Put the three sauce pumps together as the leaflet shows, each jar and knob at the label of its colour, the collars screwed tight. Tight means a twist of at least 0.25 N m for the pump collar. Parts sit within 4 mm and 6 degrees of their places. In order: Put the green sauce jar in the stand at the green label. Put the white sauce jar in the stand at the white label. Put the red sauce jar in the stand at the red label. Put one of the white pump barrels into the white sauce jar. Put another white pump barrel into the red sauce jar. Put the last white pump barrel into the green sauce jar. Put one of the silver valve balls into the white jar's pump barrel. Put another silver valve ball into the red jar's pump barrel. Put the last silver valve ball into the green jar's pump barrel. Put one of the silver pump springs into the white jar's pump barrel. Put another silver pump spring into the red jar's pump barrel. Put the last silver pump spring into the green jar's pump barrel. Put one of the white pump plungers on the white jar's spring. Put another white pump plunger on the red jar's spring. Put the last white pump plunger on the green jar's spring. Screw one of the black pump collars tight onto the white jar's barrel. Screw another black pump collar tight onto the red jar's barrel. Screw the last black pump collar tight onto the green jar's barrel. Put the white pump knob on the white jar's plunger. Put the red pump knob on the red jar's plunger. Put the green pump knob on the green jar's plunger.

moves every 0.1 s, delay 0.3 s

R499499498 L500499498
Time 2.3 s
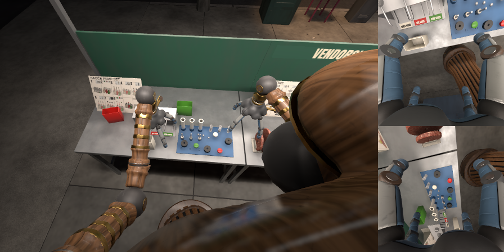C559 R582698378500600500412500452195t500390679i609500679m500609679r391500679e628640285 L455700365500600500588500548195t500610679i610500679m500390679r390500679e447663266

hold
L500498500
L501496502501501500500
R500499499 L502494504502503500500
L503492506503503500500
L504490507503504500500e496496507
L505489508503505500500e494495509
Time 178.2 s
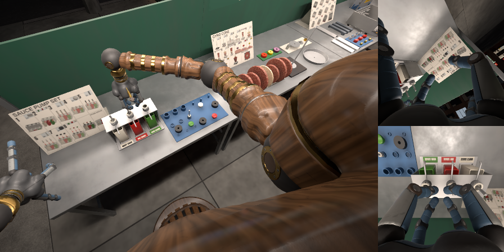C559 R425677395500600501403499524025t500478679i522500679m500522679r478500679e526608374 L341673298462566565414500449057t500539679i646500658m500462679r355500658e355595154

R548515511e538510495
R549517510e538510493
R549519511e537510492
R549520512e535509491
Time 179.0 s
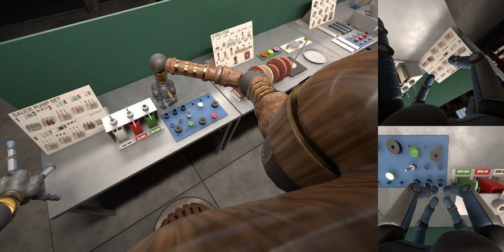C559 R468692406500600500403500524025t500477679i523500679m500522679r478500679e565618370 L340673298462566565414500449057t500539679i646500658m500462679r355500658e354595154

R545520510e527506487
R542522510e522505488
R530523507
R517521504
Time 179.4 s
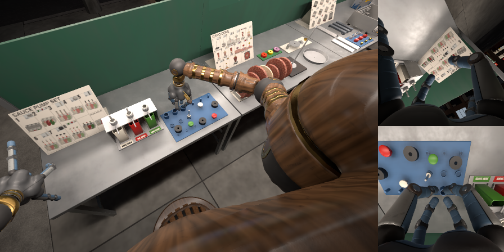C559 R489702411500600500403500524025t500477679i523500679m500522679r478500679e580621364 L340673298462566565414500449057t500539679i646500658m500462679r355500658e354595154

R507514502
R502505500
hold
hold
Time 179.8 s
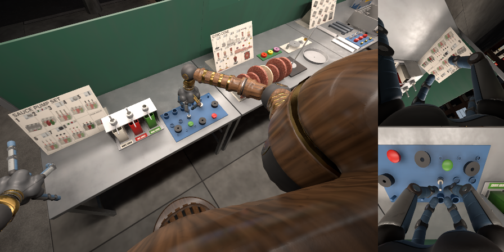C559 R500712414500600500403500524025t500477679i523500679m500522679r478500679e587624359 L340673298462566565414500449057t500539679i646500658m500462679r355500658e354595154

hold
R501508500
R501517501t500503500i497500500m500496500r503500500
R500519501t500505500i495500500m500494500r506500500
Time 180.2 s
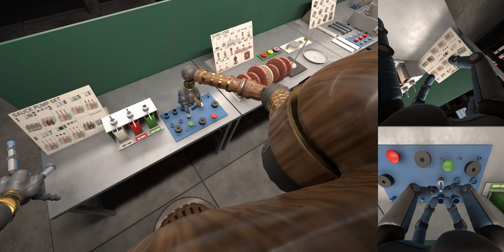C559 R500712414500600500403500524025t500477679i523500679m500522679r478500679e587625359 L340673298462566565414500449057t500539679i646500658m500462679r355500658e354595154

R500516500t500505500i495500500
R501510499t500505500i494500500m500493500r506500500
Rt500505500i494500500m500493500r506500500
Rt500505499i494500499m500493499r506500499
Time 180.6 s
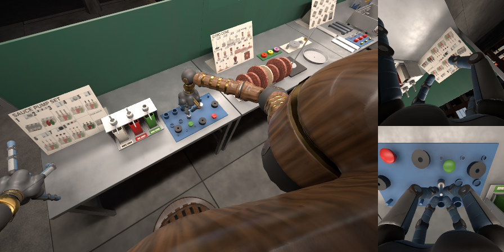C559 R500719414500600500403500524018t500481679i520500679m500519680r481500679e585627358 L340673298462566565414500449057t500539679i646500658m500462679r355500658e354595154

Rt500506500i494500500m500493499r507500500
Rt500501500i499500500m500498499r506500500
Rt500503498i495500497m500494496r505500497
R501498500t500506495i490500493m500489493r509500493
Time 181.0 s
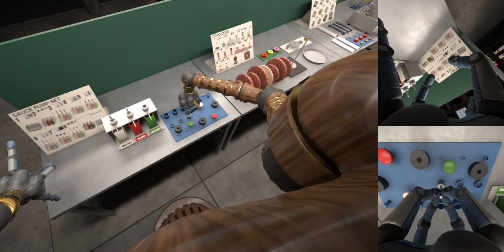C559 R500721414500600500403500524007t500486679i514500679m500513680r487500680e585628357 L340673298462566565414500449057t500539679i646500658m500462679r355500658e354595154

R500488499t500508495i488500492m499487492r510500492
R498475498i489500494e503489507
R486468496m500488494e495487512
R473467495r511500494e484488515
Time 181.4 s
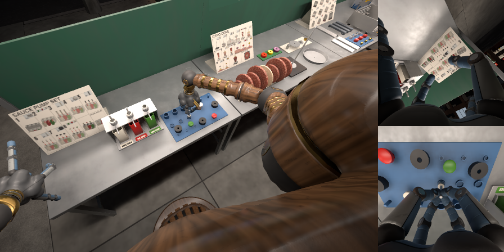C559 R500720414500600500403500524005t500487679i513500679m500511679r488500679e585628357 L340674298462566565414500449057t500539679i646500658m500462679r355500658e354595154

R464469494t500508495i488500493m501487493r512500493e475490517
R459472494e470490517
R458473494e468490517
R459473493t500508496e468489515
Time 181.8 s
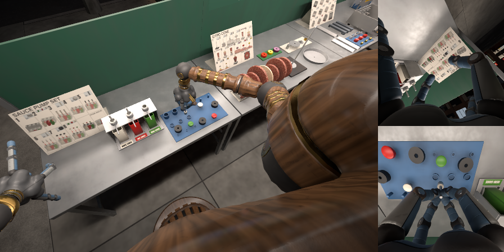C559 R493708413500600500403500524004t500487679i513500679m500511679r488500679e583623361 L340673298462566565414500449057t500539679i646500658m500462679r355500658e353595154

R460473493e466489514
R460473495e465487514
R460474494e464487513
R460473494e463486511
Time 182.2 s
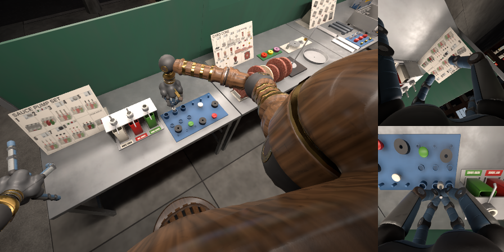C559 R473694410500600500403500524004t500487678i513500679m500511679r489500679e571619368 L340673298462566565414500449057t500539679i646500658m500462679r355500658e354595154

R459473494e461486509
R458474494e460485508
R459474494e460483507
R462476493
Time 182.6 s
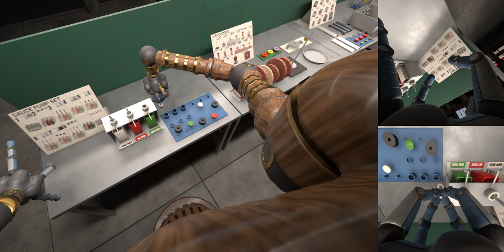C559 R454683408500600500403500524004t500487679i513500679m500511679r489500679e555613374 L340673298462566565414500449057t500539679i646500658m500462679r355500658e354595154

R471488494
R481500495
R493505497
R501504499
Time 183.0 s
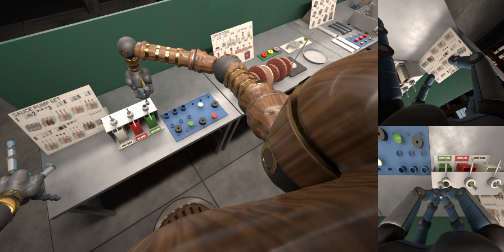C559 R438673405501600500403501524004t500487679i513500679m500511679r488500679e538605377 L340673298462566565414500449057t500539679i646500658m500462679r355500658e354595154

R503502500
hold
R502500500
hold
